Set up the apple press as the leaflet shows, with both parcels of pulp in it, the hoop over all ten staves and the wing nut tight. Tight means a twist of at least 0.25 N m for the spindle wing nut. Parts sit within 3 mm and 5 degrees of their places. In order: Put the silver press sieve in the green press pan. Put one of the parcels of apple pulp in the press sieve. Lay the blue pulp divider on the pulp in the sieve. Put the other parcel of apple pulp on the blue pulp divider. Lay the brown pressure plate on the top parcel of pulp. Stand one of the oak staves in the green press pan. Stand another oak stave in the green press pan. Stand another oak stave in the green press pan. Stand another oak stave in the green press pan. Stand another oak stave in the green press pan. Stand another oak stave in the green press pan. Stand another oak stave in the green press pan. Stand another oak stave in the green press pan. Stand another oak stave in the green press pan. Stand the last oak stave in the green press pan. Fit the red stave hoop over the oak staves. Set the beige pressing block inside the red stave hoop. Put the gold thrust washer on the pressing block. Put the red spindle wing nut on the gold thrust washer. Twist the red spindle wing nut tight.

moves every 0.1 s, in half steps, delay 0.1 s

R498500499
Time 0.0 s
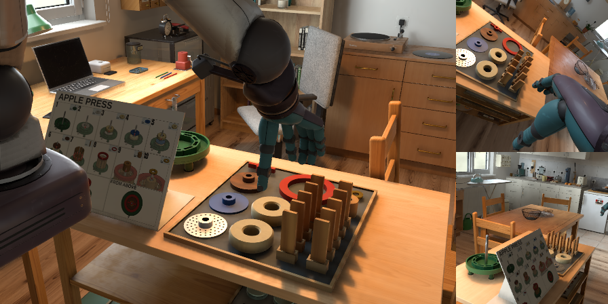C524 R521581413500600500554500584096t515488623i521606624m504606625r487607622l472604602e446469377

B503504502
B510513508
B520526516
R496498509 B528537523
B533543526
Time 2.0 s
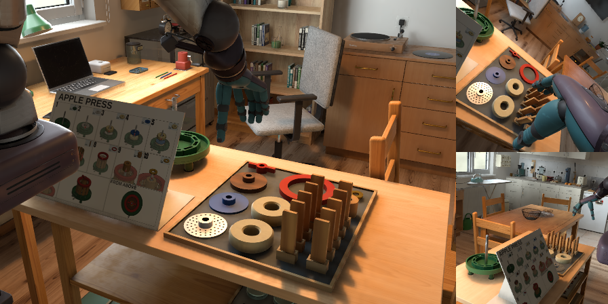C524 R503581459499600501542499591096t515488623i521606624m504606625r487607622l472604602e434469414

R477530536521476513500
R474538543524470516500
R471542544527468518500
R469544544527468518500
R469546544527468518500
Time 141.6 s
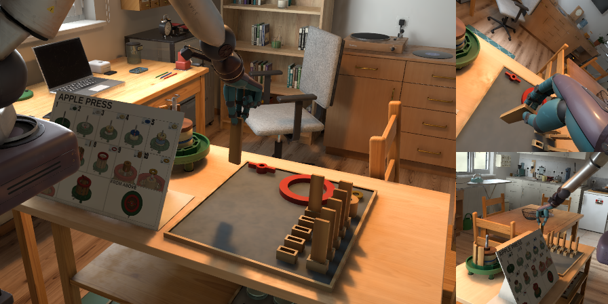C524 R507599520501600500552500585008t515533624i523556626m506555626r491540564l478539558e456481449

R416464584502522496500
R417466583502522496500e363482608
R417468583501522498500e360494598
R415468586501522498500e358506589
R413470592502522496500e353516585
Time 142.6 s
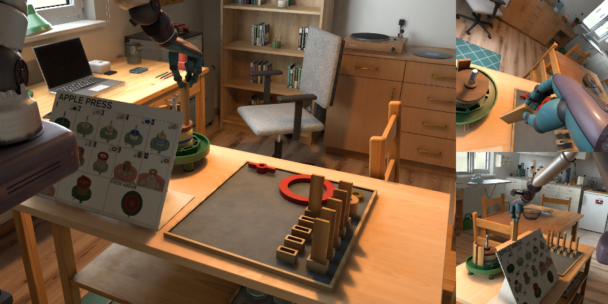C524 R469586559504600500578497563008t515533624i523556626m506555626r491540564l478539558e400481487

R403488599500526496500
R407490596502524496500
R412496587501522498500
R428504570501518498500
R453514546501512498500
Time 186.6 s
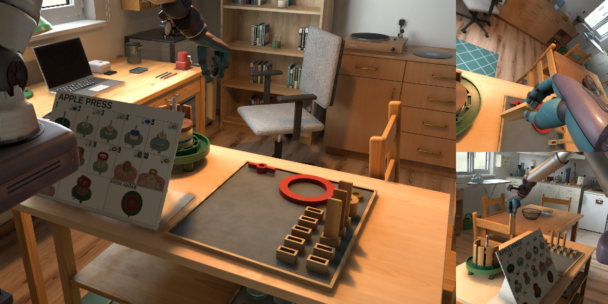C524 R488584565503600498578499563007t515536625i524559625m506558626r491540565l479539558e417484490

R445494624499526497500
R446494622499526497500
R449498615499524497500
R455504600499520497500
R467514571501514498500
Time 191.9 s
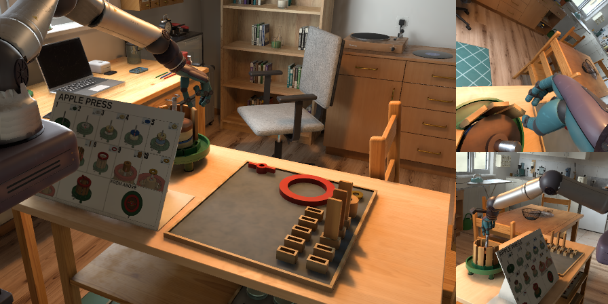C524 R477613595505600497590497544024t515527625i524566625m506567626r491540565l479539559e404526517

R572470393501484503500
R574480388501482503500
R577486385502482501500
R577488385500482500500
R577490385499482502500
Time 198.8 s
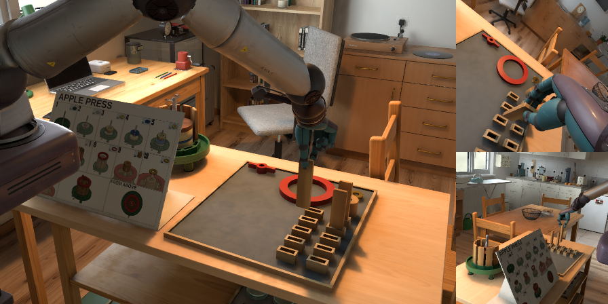C524 R545610482500600500545500589008t515535625i524558625m506558625r490541564l478539558e478511407

R377474562
R378474560
R383474558
R400478548
R422482537
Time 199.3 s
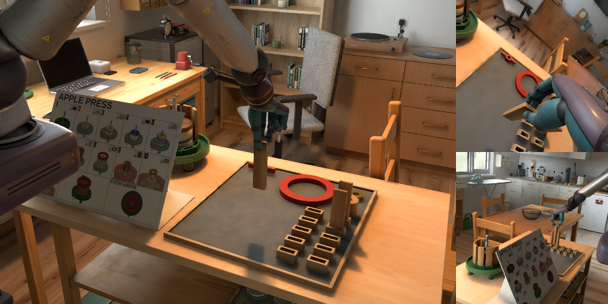C524 R520605495500600500545500589008t515535625i524558625m506558625r490541564l478539558e470495416

R452488522
hold
R492496503
hold
hold
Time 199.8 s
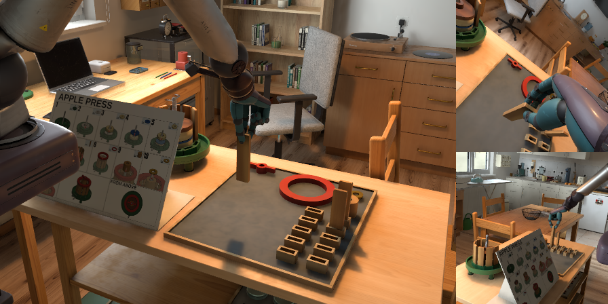C524 R510602500500600500545500589008t515535625i524558625m506558625r490541564l478539558e465488421

hold
R488492514500496500500
R476484533500492500500
R457474562500488500500
R443468582500482500500
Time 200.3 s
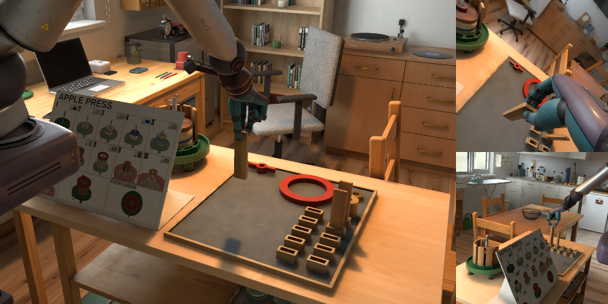C524 R508601503500600500543500590008t515535625i524558625m506558625r490541564l478539558e465488423

R432462597500478500500
R428460602500476500500
R426460606500478500500
R428460607500478500500
R426462608500476500500
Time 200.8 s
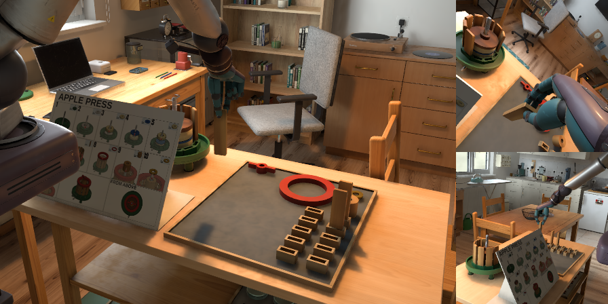C524 R494594523500600500529500596008t515535625i524558625m506558625r490541564l478539558e462484434

R426464608500476500500
R425468610500476500500
R425470610500476500500
R425474610500474500500
R425478610500474500500
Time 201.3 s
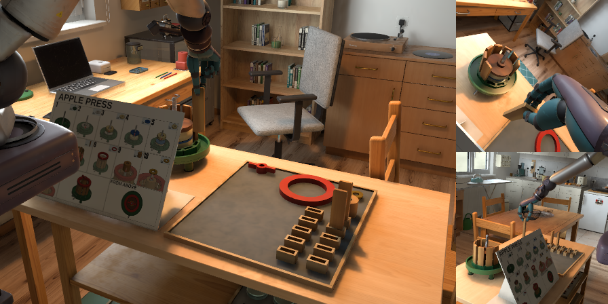C524 R479587546500600499512501599008t515535625i524558625m506558625r490541564l478539558e459483449

R425482610500476500500
R425486610502476501500
R430492603502478501500
R438498589502480501500
R456508560500486500500
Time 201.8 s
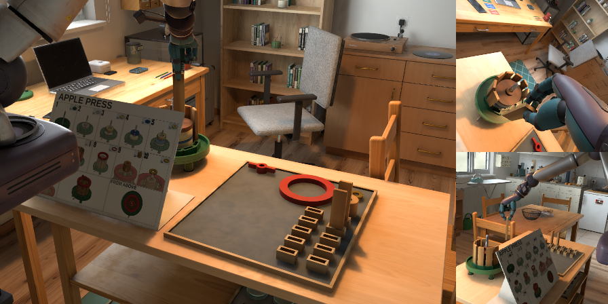C524 R465584567500600499496501600008t515535625i524558625m506558625r490541564l478539558e457488464

R476514533
R491514511
hold
R498502499
hold
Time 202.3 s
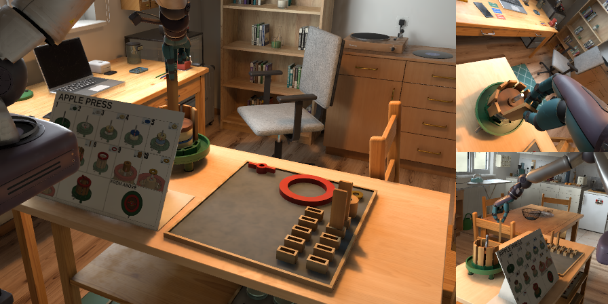C524 R460587575500600499490501599008t515535625i524558625m506558625r490541564l478539558e457492471

hold
hold
hold
R502498494
hold
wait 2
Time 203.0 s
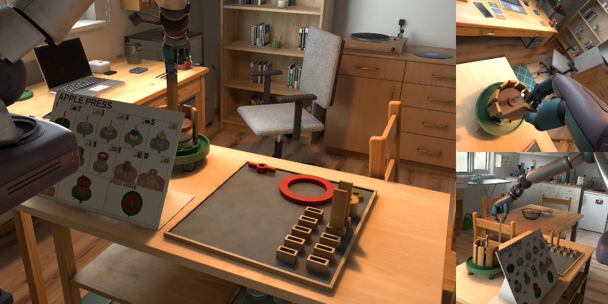C524 R460587575500600499490501599008t515535625i524558625m506558625r490541564l478539558e457492471

hold
R502510501
R504524502
R504550502
R503572499
R501592498
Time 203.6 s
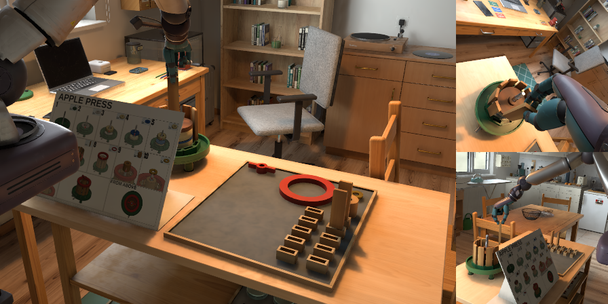C524 R460589575500600499490501599008t515535625i524558625m506558625r490541564l478539558e458494472

R499600497503500499500
R499592497
R499576497
R499560497
R499550497
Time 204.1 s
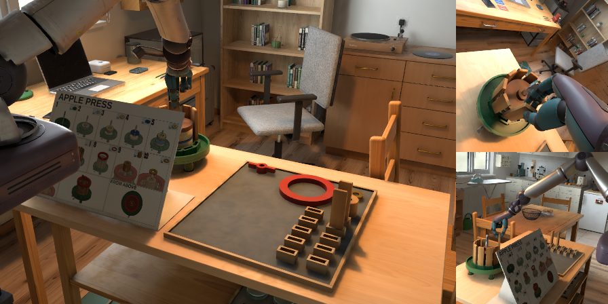C524 R461608576500600499490501599008t515535625i524558625m506558625r490541564l478539558e462504478

R499544497
R501542498
R501536498
R499532497
hold
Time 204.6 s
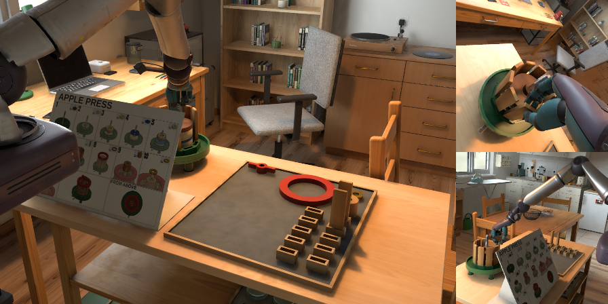C524 R461619576500600499490501599008t515535625i524558625m506558625r490541564l478539558e464510481

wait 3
Rt500501500m500499500
Rt500499500i500500501m500499500
Rt500498500i500502500m500502500
Rt500496500i500505500m500505500
Rt500492500i500508500m500509500
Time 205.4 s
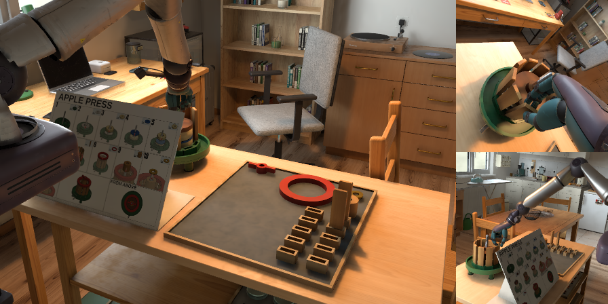C524 R461621575500600500490500599009t515534625i524558626m506558625r490541564l478539558e464511482

Rt500494500i500507500r500500501l500500501
Rm500504500
hold
Rl501500501
hold
R499488497
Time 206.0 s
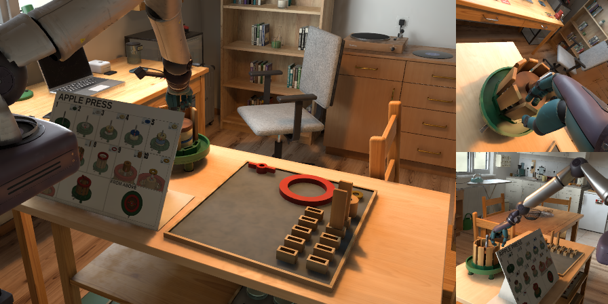C524 R461622575500600500490500599024t515527625i524567625m506566625r490541565l478539560e464511482

R501468498
R512448486500502500500
R535436467500506500500
R562440443500510500500
R582454426500514500500
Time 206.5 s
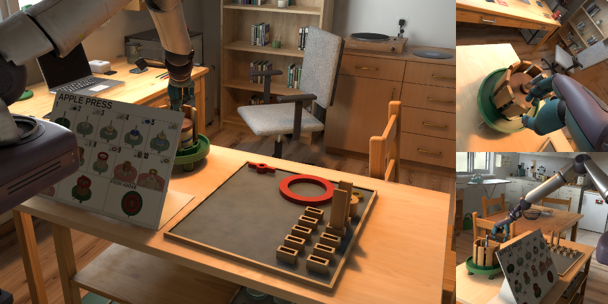C524 R462615574500600500491500600024t515527625i524567625m506566625r490541566l479539560e464507479

R593470415499514502500
R599480411499516502500
R603486408500516500500
R600488409500516500500
R600490409500516500500
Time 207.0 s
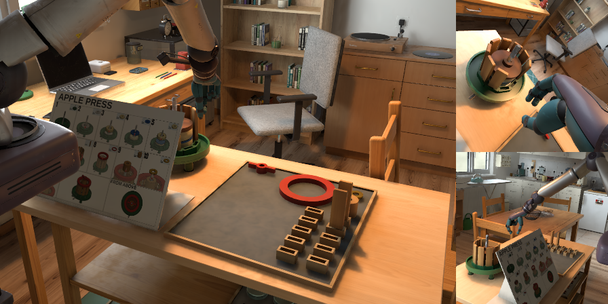C524 R483608556500600500503500600024t515527625i524567625m506566625r490541566l479539560e470502462

R600492409500516500500e532510416
R600496409500514500500
R601498407500514500500
R602500410500516500500
R600502409500516500500
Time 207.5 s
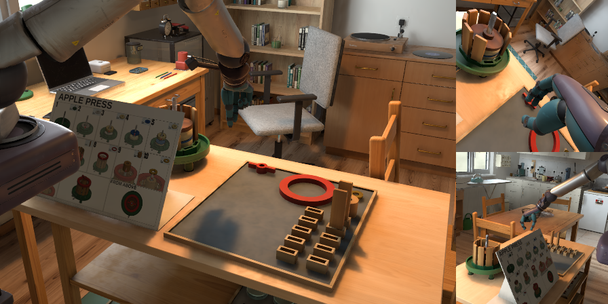C524 R505607537500600500513500599024t515527625i524567625m506566625r490541566l479539560e477503444

R600504409500516500500
R600506409500516500500
R600510409500516500500
R600512409500516500500
R599514411500516500500
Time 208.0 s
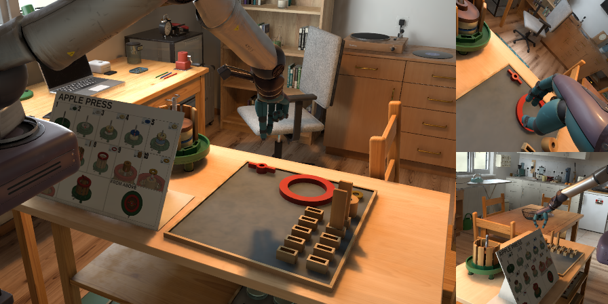C524 R526609519500600500525500597024t515527625i524567625m506566625r490541566l479539560e481508430

R597516410501516498500
R597518410501516498500
R597520410501516498500
R597520410498514499500
R597520410498514499500
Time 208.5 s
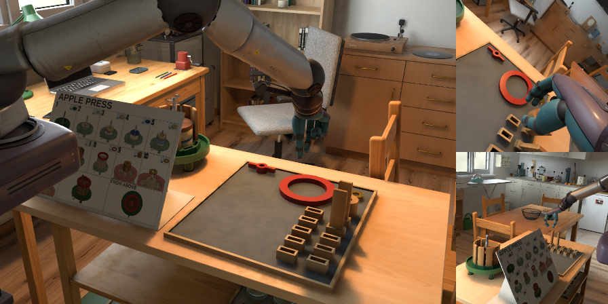C524 R547612500500600501536500593024t515527625i524567625m506566625r490541566l479539560e484517421

R593522415498514499500
R584526422500514500500
R564528440501512498500
R539528462
R516522481
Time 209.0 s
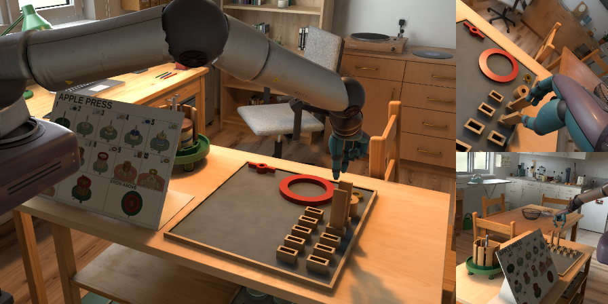C524 R565618485500600500544500590024t515527625i524567625m506566625r490541566l479539560e487528417

R505512493
hold
R498500499
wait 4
R495496502
hold
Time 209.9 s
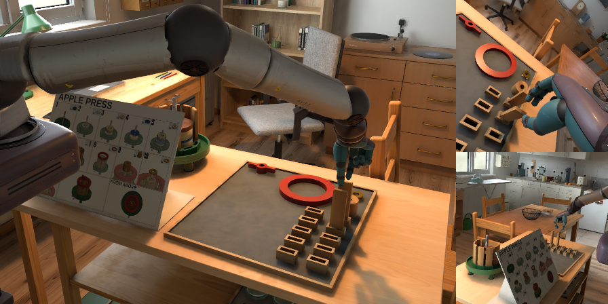C524 R567621483500600500545500589024t515527625i524567625m506566625r490541566l479539560e488532417

hold
hold
hold
R497514497
R497532497
R497544497
